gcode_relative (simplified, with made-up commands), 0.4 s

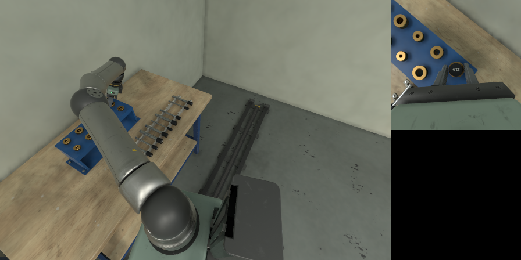R 564 -488 156, 41 24 -88, 50 -87 -1, 39. Base. Camera -50 78 827, 14 -58 -80, -97 -24 0

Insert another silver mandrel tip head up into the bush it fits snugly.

G91 G1 X-1.8 Y1.2 Z34.2 A-0.9 B0.0 C0.8 S33.5
